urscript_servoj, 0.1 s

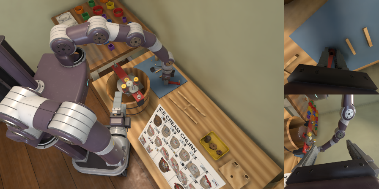R joints 14 28 46 102 -107 -91 94, 331 -36 391, -6 100 0, 0 0 100, 94. L joints 17 84 16 48 0 31 -23, 519 326 21, 0 0 -100, 11 99 0, 23. Torso joints 824. Base. Camera 504 -405 1078, -11 50 -86, 99 9 -8
servoj([0.2428, 0.4847, 0.7972, 1.7859, -1.8744, -1.5953, 1.6384]) # right
rq_move(0) # right
servoj([0.2900, 1.4702, 0.2869, 0.8435, -0.0024, 0.5375, -0.3948]) # left
rq_move(193) # left
set_torso([0.824])
set_base([0.000, 0.000, 0.0000])

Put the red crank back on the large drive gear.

servoj([0.2897, 1.4456, 0.2949, 0.8626, -0.0035, 0.5359, -0.3934]) # left
rq_move(255) # left
set_base([0.000, 0.000, 0.0001])
